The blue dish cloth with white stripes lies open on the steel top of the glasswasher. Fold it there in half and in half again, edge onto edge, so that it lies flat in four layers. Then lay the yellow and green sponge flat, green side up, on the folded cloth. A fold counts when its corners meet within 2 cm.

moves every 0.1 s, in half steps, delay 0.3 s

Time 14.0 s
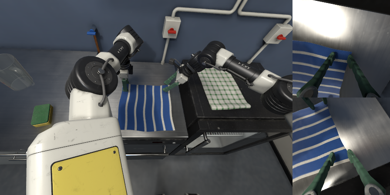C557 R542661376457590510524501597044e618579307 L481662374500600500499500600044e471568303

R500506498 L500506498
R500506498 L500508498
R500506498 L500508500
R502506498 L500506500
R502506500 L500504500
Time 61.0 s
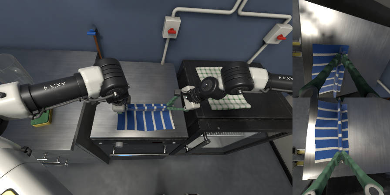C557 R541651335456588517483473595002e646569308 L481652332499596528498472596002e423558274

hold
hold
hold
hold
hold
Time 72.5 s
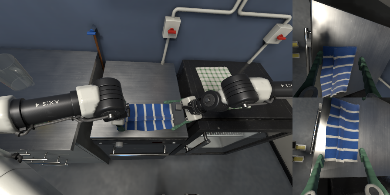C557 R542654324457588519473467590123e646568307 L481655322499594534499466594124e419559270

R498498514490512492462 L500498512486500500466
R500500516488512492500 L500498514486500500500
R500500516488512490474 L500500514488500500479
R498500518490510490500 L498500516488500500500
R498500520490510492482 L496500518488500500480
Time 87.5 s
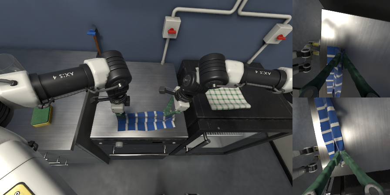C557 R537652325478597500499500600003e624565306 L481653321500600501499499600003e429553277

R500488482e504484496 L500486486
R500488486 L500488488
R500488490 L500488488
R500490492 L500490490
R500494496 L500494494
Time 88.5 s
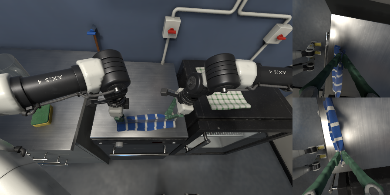C557 R537646318478597500499500600003e625558305 L481647314500600500499500600003e426550272

hold
hold
hold
hold
hold
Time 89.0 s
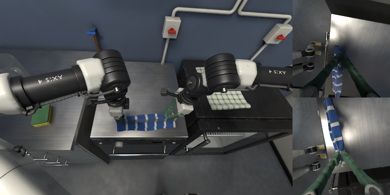C557 R538646319478597499499500600003e625558305 L481647314500600500499500600003e426550272

hold
hold
hold
hold
hold
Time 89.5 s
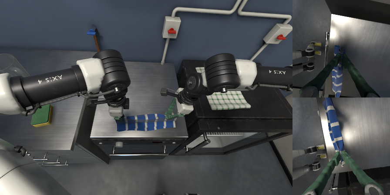C557 R537646319478597499499500600003e625558305 L481647314500600500499500600003e426550272

hold
hold
hold
hold
hold
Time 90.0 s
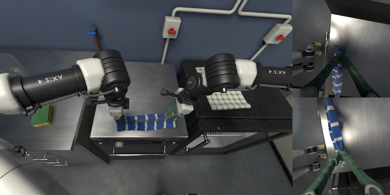C557 R537646319478597499499500600003e625558305 L481647314500600500499500600003e426550272

hold
hold
hold
hold
hold
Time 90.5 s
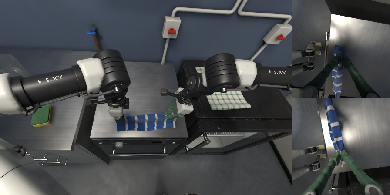C557 R537646319478597499499500600003e625558305 L481647314500600500499500600003e426550272

R500490500498502500500 L500490506500502500500
R498478500498506500500 L500478512500504500500
R498474500498508500500 L500476516500508502500
R498478498498508500500 L498478518500510502500e514480504
R500482498496510500500 L500482522500510502500
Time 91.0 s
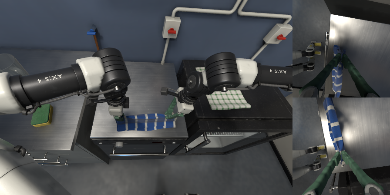C557 R537645319478597499500501600003e625558305 L481645315500600500500500600003e426550272

R500484498496512500500e502482494 L502486522500512502500
R500488500496516500500e502482494 L500490524500514504500
R498490498494518502500e500488496 L500490528502516504500
R494492496492520502500 L502492536502520504500
R494494496492522502500 L504494540502524504500
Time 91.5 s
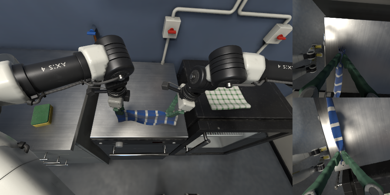C557 R537639318478597499510504599003e625554304 L481640321498600500510500599003e430546274

R494494496492524502500 L503494544502524504500
R494494496490526502500 L503494544502526506500
R492494494490528504500 L505494544502528506500
R490494494492528504500 L507492544504528506500
R488496496492528504500 L509494546504528504500e534488514
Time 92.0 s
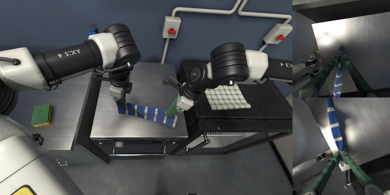C557 R536637317476597496531511594003e626553303 L481638331495600502531500595003e437544279

R486496494492528506500 L511496544504528504500
R486498494492528506500 L512496540504528504500
R484500496492526506500 L514498538504526504500
R482500496492526506500 L514500536504526504500
R482500496494526506500 L514502536504526504500
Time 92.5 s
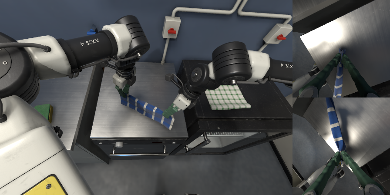C557 R533636316470595496554521581003e627557305 L484637344491599506556500583003e446541284

R482500496494526506500 L516502536504526504500
R480500498494526508500 L518500536504526502500
R478500500494526508500 L518500536504526502500
R478500500494526508500 L518500532504526502500
R478502500496526508500 L516502530504526502500
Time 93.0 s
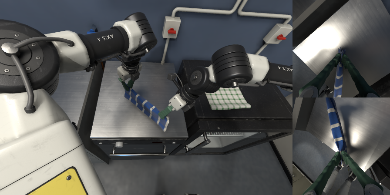C557 R528636315464593498572529563002e628561306 L488637354489599511575501566003e454541288

R478504500496526508500 L516502530504526502500
R478502500496524508500 L518502526504524502500e516496504
R478502500498522508500 L518500522504522502500
R480504502498522506500 L518500520504522500500e504508506
R480504502498520504500 L516504516504520500500e498518508
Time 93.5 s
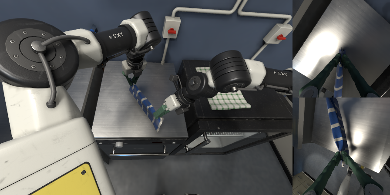C557 R522636315457590503582538542002e627566307 L492637363491598516589501546003e460542291

R482502502500518504500e486498498 L514504512502518500500e500512506
R486504500500516502500 L514502510500516500500
R488504498500514502500 L516502508502514498500
R492510496500512500500 L514510504500512500500
R496512498500508500500 L512512504500508500500
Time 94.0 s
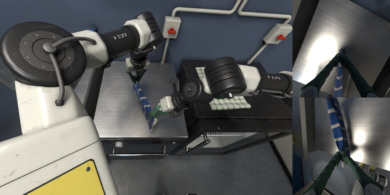C557 R516637315454588510587542525002e625568307 L497638367494598520596501528003e462544293

R500514498500506500500 L512514504500506500500
R508514500500504498500 L514514504
R514514500500502496500 L516512502
R518512504502500494500 L520514502
R524514504502500492500 L524516502
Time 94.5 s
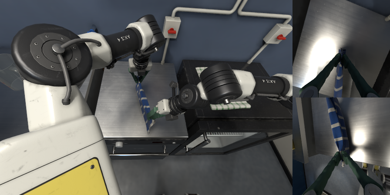C557 R515640314455588514589542517002e622570307 L500641369496598520598501519003e464545294

R526516504502500490500 L526516504
R526516504502500490500 L528516506
R526514502500500490500e498486500 L526516506
R526516504500500488500e496476498 L524518504
R524516504502500486500e490470494 L522518502498500498500
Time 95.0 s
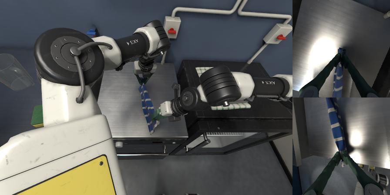C557 R521644315462591516592536518002e622570307 L507645370496598520598501519003e468548297

R522518502502500486500e486474494 L522518504
R522520502502500486500e484474492 L524518504498500500500
R524518506504500486500e482470490 L524516504498500500500
R526518504502500486500e484478492 L522522500
R522512506502500488500 L520514506498500500500
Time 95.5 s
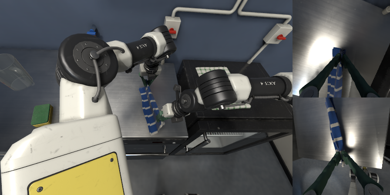C557 R528649316472595517595525518002e621564306 L513649371496598519598500519003e474551299

R520516504502500488500 L520518504
R518516504502500488500e486510500 L520516504498500500500
R518514504502500490500 L520512504498500498500
R518512502502500490500 L520512504498500498500
R518510502502500490500 L520512506498500500500
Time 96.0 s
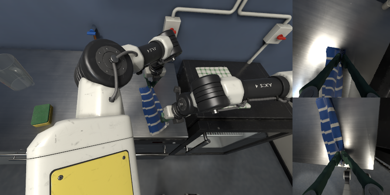C557 R534654318484597519597513519002e616560304 L519655372496599517598501519003e481555302

R516512502502500490500 L518512504498500500500
R516514504502500492500 L516512504498500500500
R514514504500500494500e498518504 L512512504
R512514502500500496500 L510514502
R510514502 L508516502
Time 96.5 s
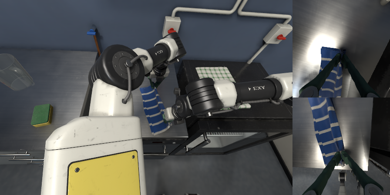C557 R539657319492597521598503519002e613561303 L525658373497599514598500519003e487559303

R508516502502500498500 L508514502
R506516502e500522504 L506514502e506506502
R504512500500500498500e500522506 L504512500
R502512500e498512502 L502512500
R502512500 L502510500
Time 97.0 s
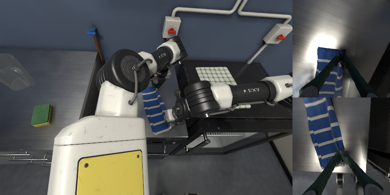C557 R542661319495597522598501519002e613564304 L527662374497599514598500519003e491562304

R502508500 L502508502
R500506500 L502504502
hold
R500504500
hold
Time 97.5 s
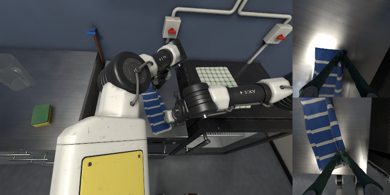C557 R542664319496597522598500519002e614568305 L528665374497599514598500519003e492564305

hold
hold
hold
hold
hold
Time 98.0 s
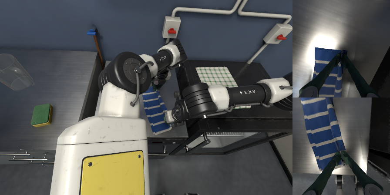C557 R542664319496597522598500519002e613568305 L528665374497599514598500519003e492564305

hold
hold
hold
hold
hold
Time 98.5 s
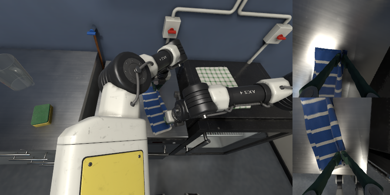C557 R542664319496597522598500519002e613568305 L528665374497599514598500519003e492564305

hold
hold
hold
hold
hold
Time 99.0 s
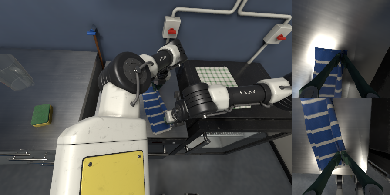C557 R542664319496597522598500519002e613568305 L528665374497599514598500519003e492564305

hold
hold
hold
hold
hold
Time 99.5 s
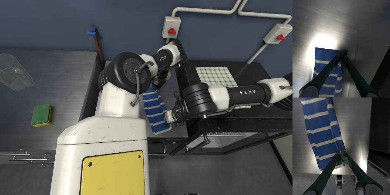C557 R542664319496597522598500519002e613568305 L528665374497599514598500519003e492564305

hold
hold
hold
hold
hold
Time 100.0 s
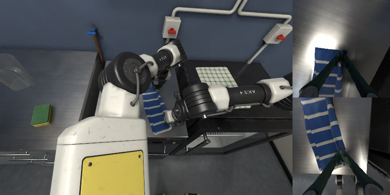C557 R542664319496597522598500519002e613568305 L528665374497599514598500519003e492564305

hold
hold
hold
hold
hold
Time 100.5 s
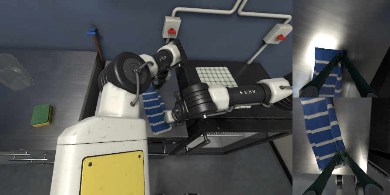C557 R542664319496597522598500519002e613568305 L528665374497599514598500519003e492564305

hold
hold
hold
hold
hold
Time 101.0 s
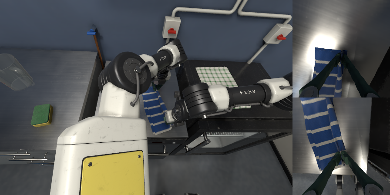C557 R542664319496597522598500519002e613568305 L528665374497599514598500519003e492564305

hold
hold
hold
hold
hold
